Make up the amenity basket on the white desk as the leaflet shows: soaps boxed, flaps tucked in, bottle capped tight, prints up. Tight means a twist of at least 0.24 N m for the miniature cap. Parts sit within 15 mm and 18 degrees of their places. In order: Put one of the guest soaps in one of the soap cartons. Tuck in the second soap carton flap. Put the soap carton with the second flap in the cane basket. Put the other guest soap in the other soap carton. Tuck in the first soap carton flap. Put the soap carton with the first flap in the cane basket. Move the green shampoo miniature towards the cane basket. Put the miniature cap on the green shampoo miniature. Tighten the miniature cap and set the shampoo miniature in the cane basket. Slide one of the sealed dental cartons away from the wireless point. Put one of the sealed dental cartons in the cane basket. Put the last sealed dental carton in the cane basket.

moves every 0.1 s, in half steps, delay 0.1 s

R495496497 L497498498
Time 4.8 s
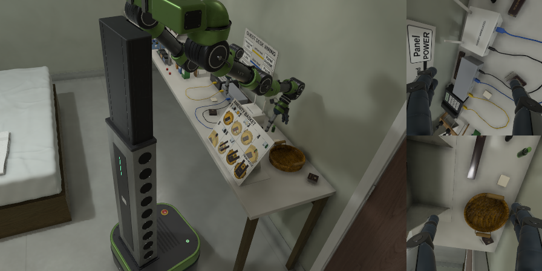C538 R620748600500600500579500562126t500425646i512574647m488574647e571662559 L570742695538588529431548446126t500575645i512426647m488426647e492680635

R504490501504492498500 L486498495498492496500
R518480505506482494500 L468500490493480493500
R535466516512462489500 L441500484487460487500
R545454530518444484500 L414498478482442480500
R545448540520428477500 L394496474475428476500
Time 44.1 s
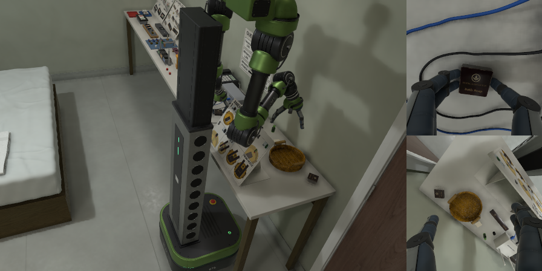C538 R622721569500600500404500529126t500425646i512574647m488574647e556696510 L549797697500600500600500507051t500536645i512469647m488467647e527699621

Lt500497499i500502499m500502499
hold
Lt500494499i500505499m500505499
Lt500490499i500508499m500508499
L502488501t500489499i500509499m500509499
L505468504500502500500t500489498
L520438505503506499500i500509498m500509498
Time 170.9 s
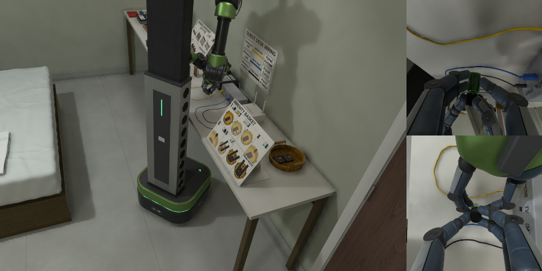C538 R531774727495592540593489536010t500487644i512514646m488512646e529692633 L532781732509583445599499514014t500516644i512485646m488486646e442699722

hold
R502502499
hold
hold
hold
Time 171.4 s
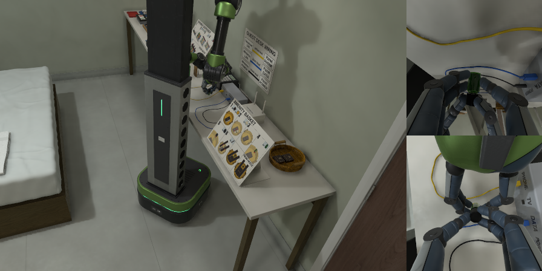C538 R532774728495591541595491531010t500486644i512514646m488512646e529692633 L532782732509583445599499514014t500516644i512485646m488486646e442699722

Rt500522489i500479490m500484493
R500500500499506503500t500529484i500473487m500478490
R500502500498538516500t500530482i500472486m500477489
R498502501497576533500
R498500501496604545500
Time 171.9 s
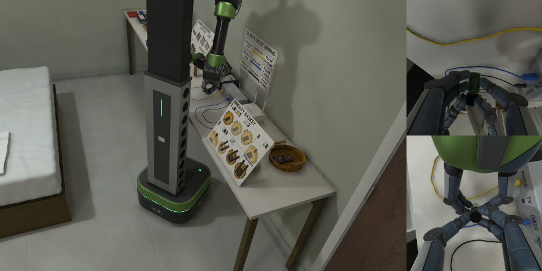C538 R532774728496591540596493526009t500487644i512514646m488511645e528691632 L532781732509583445599499514014t500516644i512485646m488486646e442699722

R500500500496610550500
R500500500498582537500
R502500499500546522500
R500500500
hold
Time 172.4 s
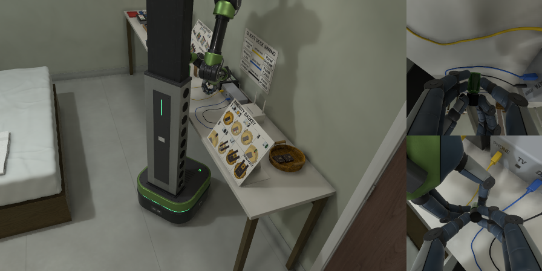C538 R532774728496591540591520464009t500487644i512514646m488511645e523688627 L532781732509583445599499514014t500516644i512485646m488486646e442699722

hold
hold
hold
R500500500498534516500
R501500502498566530500
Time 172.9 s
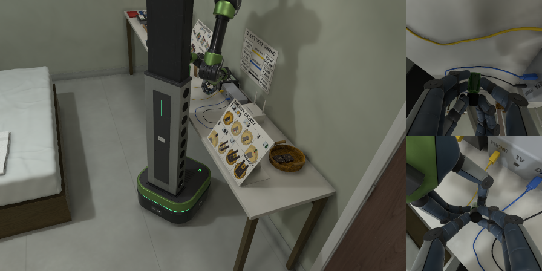C538 R532774728496591541590521463009t500487644i512514646m488511645e523688626 L532781732508583445599499514014t500516644i512485646m488486646e442699722

R501500502495592541500
R502500499497594543500
R501500497496570531500
R501500497499540517500
hold
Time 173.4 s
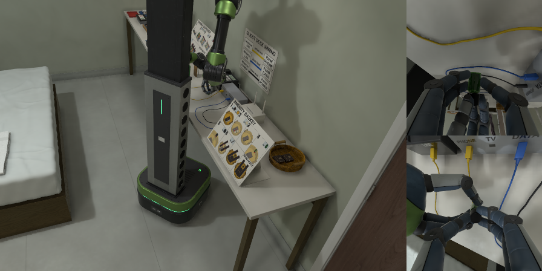C538 R532774728496592540550537422008t500487644i512512646m488512646e530685619 L532781732508583445599499513014t500517644i512486645m488486646e442699722

hold
hold
hold
hold
Lt500471484i500522490m500523489
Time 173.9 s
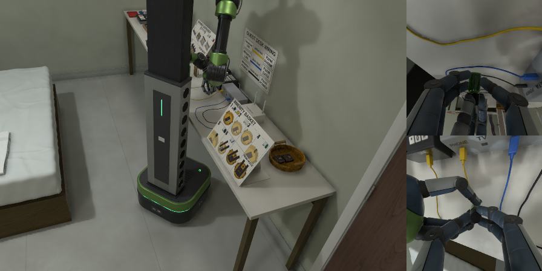C538 R532774728496591540547537420008t500487644i512513646m488512646e531685619 L532781732508583445599499513014t500517644i512486645m488486646e442699722

Lt500484493i500510496m500511495
Lt500501499i500494500m500495499
Lt500509501i500488502m500488501
Lt500510501i500487502m500488501
Lt500509501
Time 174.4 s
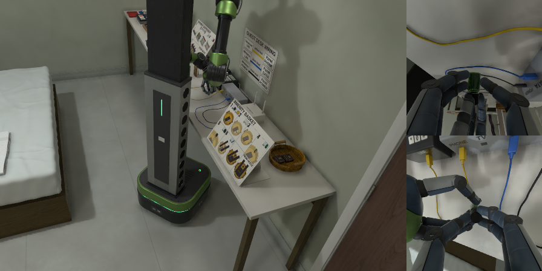C538 R532774728496591540547537420008t500487644i512513646m488512646e531685619 L532781732509583445599499514021t500520644i512481645m488481646e442699722

Lt500503500i500497500m500497500
hold
hold
hold
R498500501502482492500
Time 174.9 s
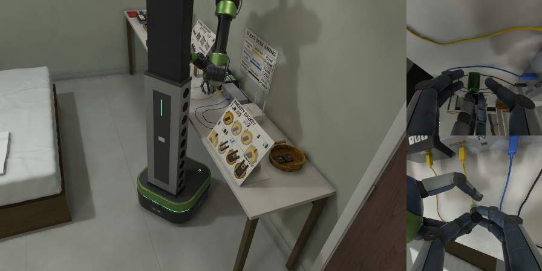C538 R532774728496591540547538420008t500487644i512513646m488512646e531685619 L532781732509583445599499514037t500528645i512474646m488474647e442699722

R497500499503444475500
R497500499505406459500
R498500497504380447500
R500500496504368443500
R501502494504364440500
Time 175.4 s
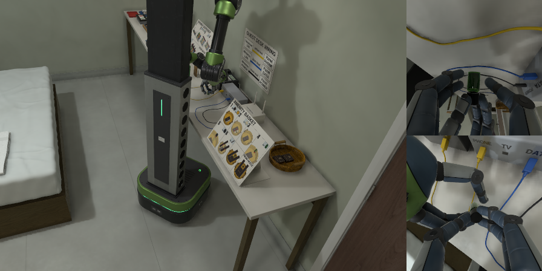C538 R531774728496591541587523457008t500487644i512513646m488512646e524688626 L532781732509583445599499514037t500528645i512474646m488474647e442699722

R502502496503362438500
R502502496503362438500
R501500497502374444500
R501500497501414461500t500528483i500473485
R499498498500456481500 Lt500496500i500505500m500505500
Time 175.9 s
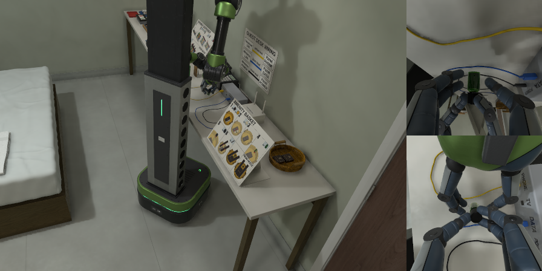C538 R532775727496591541586482547008t500487644i512513646m488512646e531692634 L532781732509583445599499514037t500528645i512474646m488474647e442699722

hold
R497498499499496498500 Lt500496500i500505500m500505500
R499500498 Lt500496500i500505500m500505500
Lt500496500i500505500m500505500
Lt500496500i500505500m500505500
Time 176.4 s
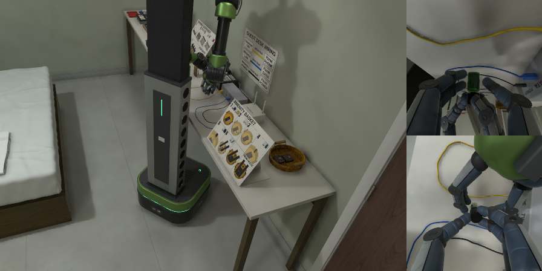C538 R532775727496591541579478557008t500487644i512513646m488512646e532693635 L532781732509583445599499514025t500522645i512480646m488480647e442699722

Lt500496500i500505500m500505500
Lt500496501i500501500m500505500
Lt500499500i500502499m500502499
Lt500486494i500513495m500513495
Lt500474487i500523491m500523490
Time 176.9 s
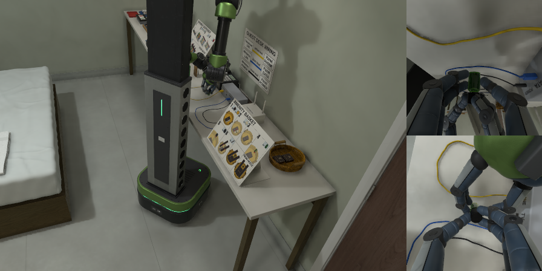C538 R532775727496591540579478557008t500487644i512513646m488512646e532693635 L532781732509583445599499514018t500518646i512483647m488484647e442699722

Lt500468481i500528487m500528486
Li500526488
Lt500469482
hold
Rt500528485i500472485m500476488
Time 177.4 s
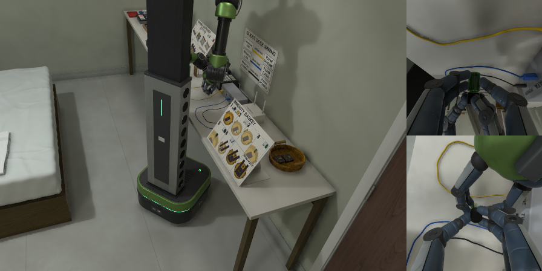C538 R532775727496591541579478557008t500487644i512513646m488512646e532693635 L532781732509583445599499514013t500516644i512486646m488485647e442699722

hold
hold
hold
R497500499499524513500
R497500499498548523500
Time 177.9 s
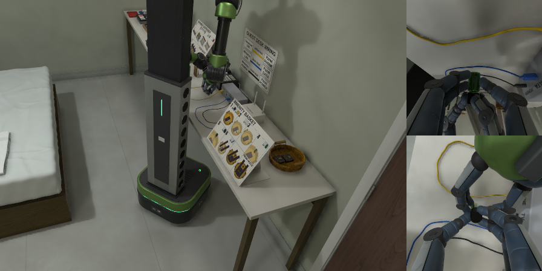C538 R532775727496591540579478557008t500487644i512513646m488512646e532693635 L532781732509583445599499514013t500516644i512486646m488485647e442699722

R497500499498568530500
R497500499496570531500
R499500498498552523500
R499500498500530514500
hold
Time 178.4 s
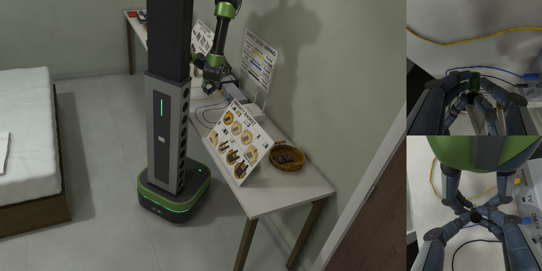C538 R532775728496592540597494524008t500487644i512512646m488512646e528691632 L532782732508583445599499513013t500517645i512487645m488486646e442699722

hold
hold
hold
hold
R500500496501476490500
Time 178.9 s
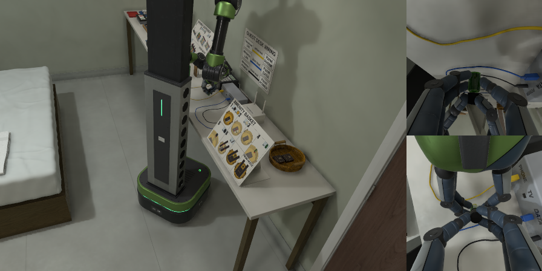C538 R532775728496591541598496519008t500487644i512512646m488513646e527691632 L532782732508583445599499513013t500517645i512487645m488486646e442699722

R500500496501456480500 Lt500469482i500523489m500526487
R501498497501456480500 Lt500479489i500514494m500516493
Lt500501498i500494500m500496499
Lt500516501i500481502m500482500
R497500499 Lt500519501i500479501m500480500
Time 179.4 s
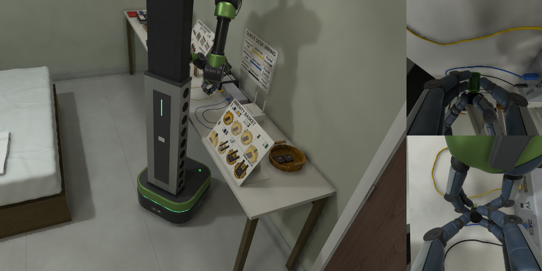C538 R532775727496591540591487539008t500487644i512513646m488512646e530692633 L532781732508583445599499513015t500517644i512486645m488484646e442699722

Lt500517501i500482501
Lt500507500i500493500m500493500
Lt500501500m500498500
L498496501
L498480511
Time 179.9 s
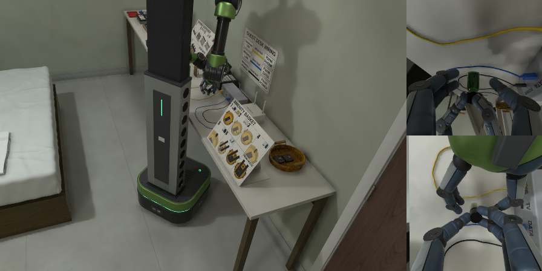C538 R532775727496591540591487540008t500487644i512513646m488512646e530692633 L532781732509583445599499514053t500536645i512465646m488466646e442699722

L495460525
L491444534
L489442535
L491458527
hold
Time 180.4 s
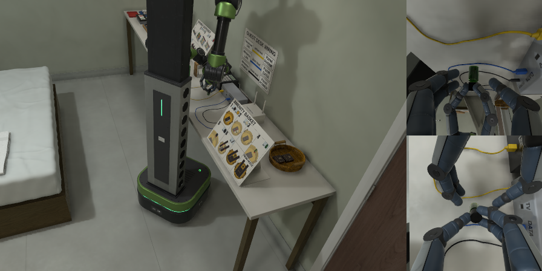C538 R532775727496591540591487540008t500487644i512513646m488512646e530692633 L531774737509583445599498514052t500535645i512465646m488466646e440699721

L498492504
hold
hold
hold
hold
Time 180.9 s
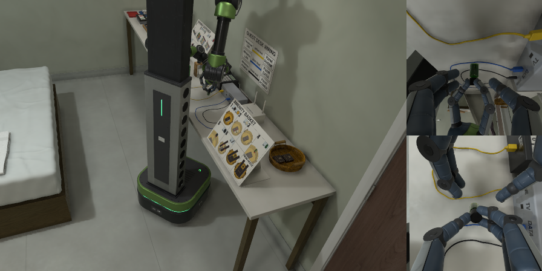C538 R532775727496591540591487540008t500487644i512513646m488512646e530692633 L530771739509583445599499514052t500535645i512465646m488466646e440699721

hold
hold
hold
hold
hold
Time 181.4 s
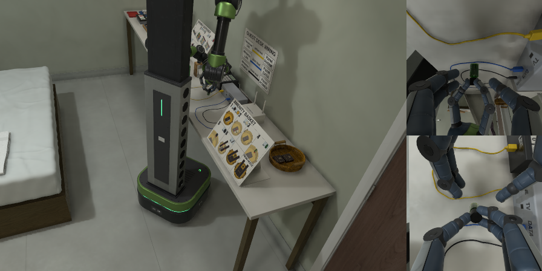C538 R532775727496591540591487540008t500487644i512513646m488512646e530692633 L530771739509583445599499514052t500535645i512465646m488466646e440699721

hold
hold
hold
hold
hold
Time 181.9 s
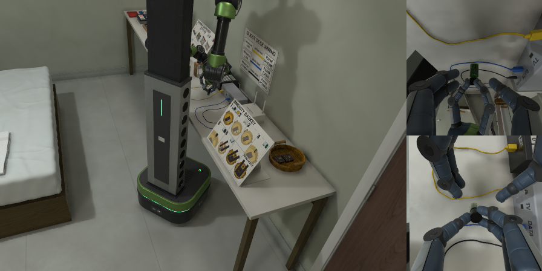C538 R532775727496591540591487540008t500487644i512513646m488512646e530692633 L530771739509583445599499514052t500535645i512465646m488466646e440699721

hold
hold
R502496499
R509480499496500500500t500523489i500476487m500479490
R522462498487504501500t500517493i500481490m500484493
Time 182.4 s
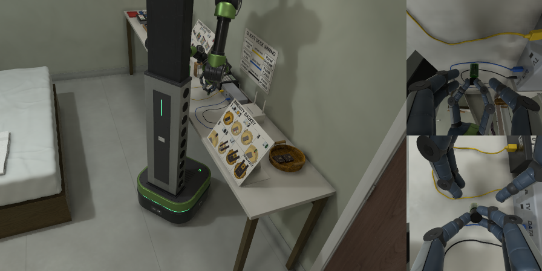C538 R532774727496591540591487540008t500487644i512513646m488512646e529692634 L530771739509583445599499514052t500535645i512465646m488466646e440699721

R546450490469520508500t500513495i500484492m500487494
R567448483455540512500t500511496i500486493m500490495
R579456475449556514500t500510497i500488495m500492497
R580466470449566514500t500510497i500490496m500493498
R578474462452570510500t500509497i500491496m500494498
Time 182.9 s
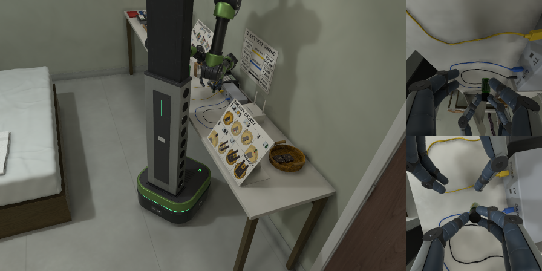C538 R543765724495598518598501520010t500484646i512512645m488511646e525695643 L530771739509583445599499514052t500535645i512465646m488466646e440699721

R576478456454574506500m500495498
R576484449455576500500t500509497i500492497
R577486443459578495500
R577486439461578492500t500508497m500496498
R580486436465578487500i500493497
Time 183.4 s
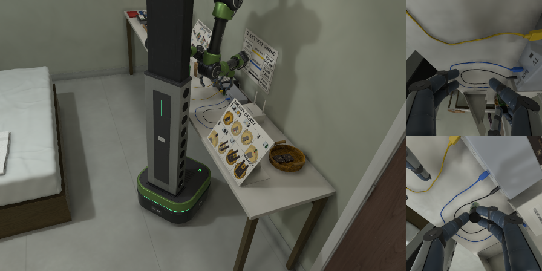C538 R558762715494599491596503471011t500484646i512512646m488512646e523696650 L530771739509583445599499514052t500535645i512465646m488466646e440699721

R583488433468578483500
R585492429470578479500
R586492423472580475500
R587492418474580474500
R587492413477580472500
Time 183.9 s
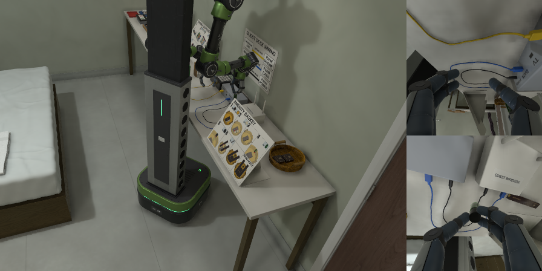C538 R578759699494595470560480422011t500485646i512513646m488512646e519696657 L530771739509583445599499514052t500535645i512465646m488466646e440699721

R585494410481578470500
R585496407486578466500
R586496404487578465500
R588498400491578463500
R588498396493578464500
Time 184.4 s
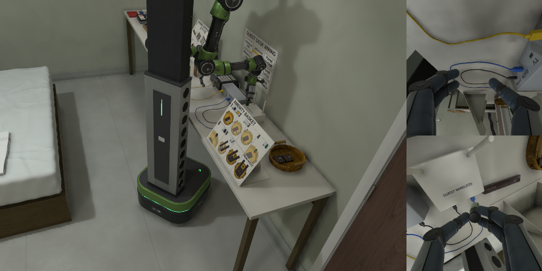C538 R596758681494593463503463407011t500485646i512513646m488512646e517697664 L530771739509583445599499514052t500535645i512465646m488466646e440699721

R588498393496578464500
R587498392497576466500
R585500388500574467500
R584502387504574469500
R583504385507574470500
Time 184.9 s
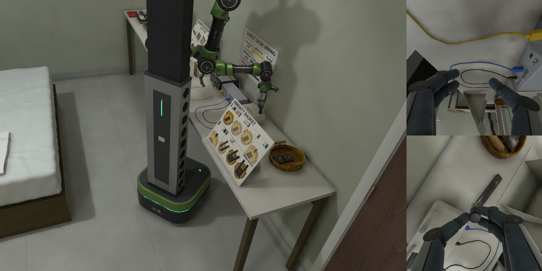C538 R613758661494593465450467420011t500485646i512513646m488512646e521698669 L530771739509583445599499514052t500535645i512465646m488466646e440699721

R580508384508572471500
R580508384509572473500
R580506384512570474500
R580508384514570477500
R579510383516568480500
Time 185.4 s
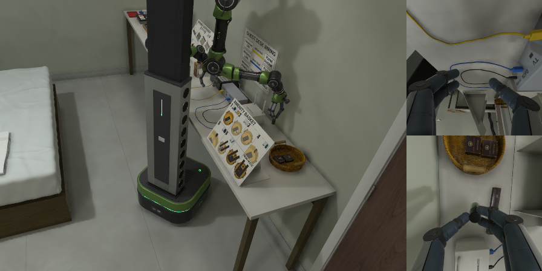C538 R630760638496597474412485456011t500485646i512513646m488512646e534699670 L530771739509583445599499514052t500535645i512465646m488466646e440699721

R576514382517568482500t500509497i500493498
R573516381516568485500
R572520380517566486500
R571524381517564489500
R566532388518558491500
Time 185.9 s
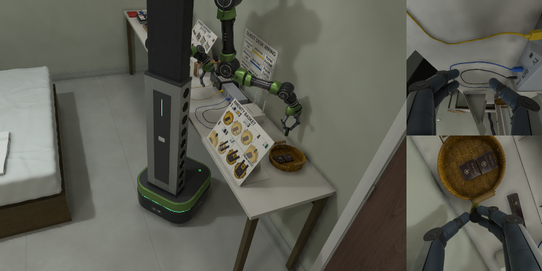C538 R648764612498599490400499507011t500485645i512514646m488513646e558697658 L531771739509583445599499514052t500535645i512465646m488466646e440699721

R559538400516552495500
R542540428511538495500
R526534455505524497500
R510522479
hold
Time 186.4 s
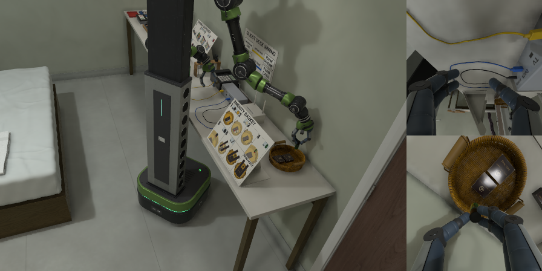C538 R658772595500600500407500537011t500485645i512514646m488513646e573690647 L531771739509583445599499514052t500535645i512465646m488466646e440699721

hold
R497500499500500500500
hold
hold
R498498501
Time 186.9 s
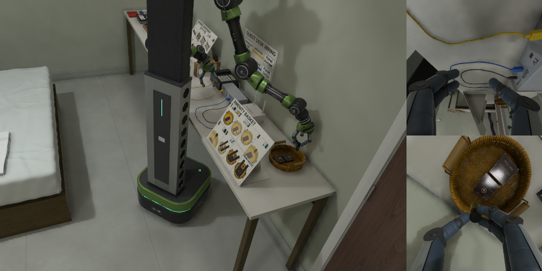C538 R658773595500600500407500538011t500485645i512514646m488513646e573690646 L530771739509583445599499514052t500535645i512465646m488466646e440699721

hold
hold
R497512499
R499526498
R499542498
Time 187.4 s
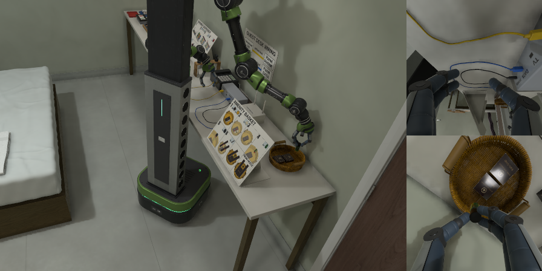C538 R658774595500600500407500538011t500485645i512514646m488513646e574690646 L530771739509583445599499514052t500535645i512465646m488466646e440699721

R500548500
R500550500
R498546501
R499534498
R497524499
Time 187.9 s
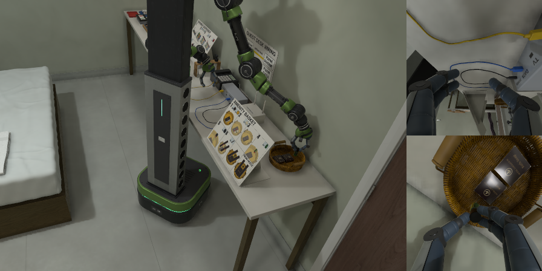C538 R659784595500600500407500537011t500485645i512514646m488513646e579686642 L531771739509583445599499514052t500535645i512465646m488466646e440699721

hold
R497504499t500506497i500494498m500497499
R497502499t500502499i500498499m500499499
R500502500t500499500i500501500m500501500
Rt500498500i500502500m500502500
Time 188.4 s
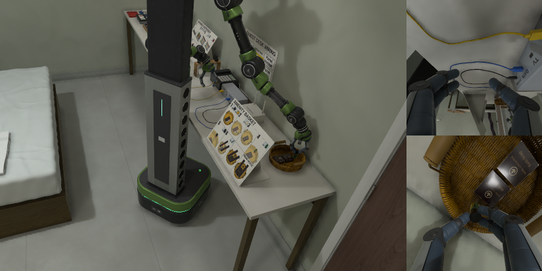C538 R659787595500600500407500537012t500485645i512514646m488513646e581685641 L530771739509583445599499514052t500535645i512465646m488466646e440699721

Rt500497500i500503500m500503500
Rt500496500i500504500m500504500
Rt500493500i500509500m500509500
Rt500494500
Ri500504500
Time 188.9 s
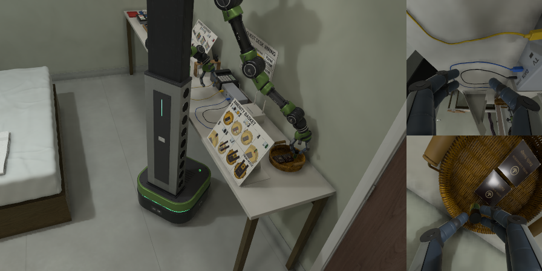C538 R659787595500600500407500538025t500478645i512521646m488520646e582684641 L531771739509583445599499514052t500535645i512465646m488466646e440699721

hold
hold
hold
Rm500500501
hold
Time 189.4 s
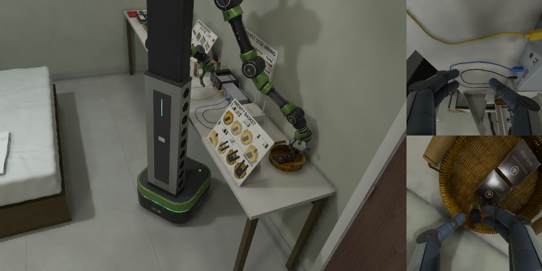C538 R659787595500600500407500538031t500476645i512523646m488524646e582684641 L530771739509583445599499514052t500535645i512465646m488466646e440699721

hold
R491478508501498497500
R482458521498492494500
R464440544498472489500
R451432565495448484500
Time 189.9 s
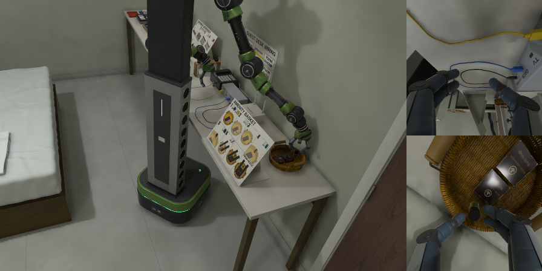C538 R659785596501600500407501536031t500476645i512523646m488524647e577687644 L531771739509583445599499514052t500535645i512465646m488466646e440699721

R446436575494426483500
R449444576491416482500
R454454570489412483500
R458460568487412484500
R460466564486412485500
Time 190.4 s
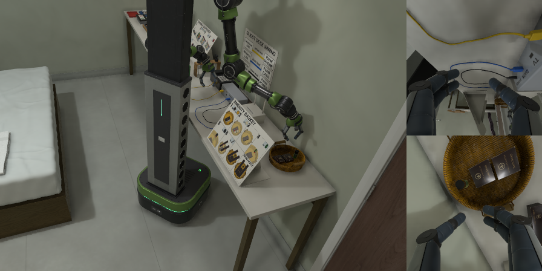C538 R648772611514599497402513483031t500476645i512523646m488524647e554698658 L530771739509583445599499514052t500535645i512465646m488466646e440699721

R459468562484412486500
R461470561482412488500
R461470561481414489500
R462472560480414491500
R464474559478414492500
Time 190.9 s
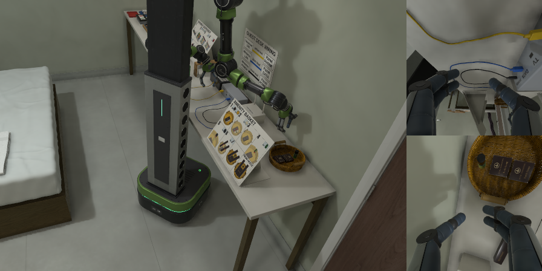C538 R640765624524597496432514428031t500476645i512523646m488524647e545699664 L530771739509583445599499514052t500535645i512465646m488466646e440699721

R467476559477414491500
R467476559476414492500
R465476560474416493500
R465476560472416494500
R462478560472416494500
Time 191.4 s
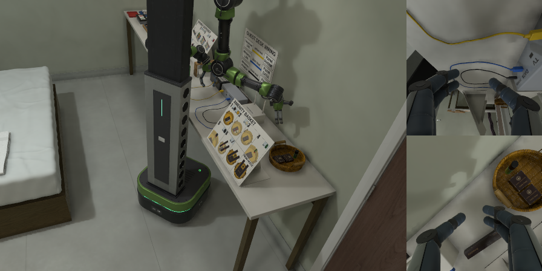C538 R633760636532594496487500401031t500476645i512523646m488524647e540699668 L531771739509583445599499514052t500535645i512465646m488466646e440699721

R464478559471416495500
R466478558471418495500
R467478557468418494500
R467482557466420496500
R467484557466420496500
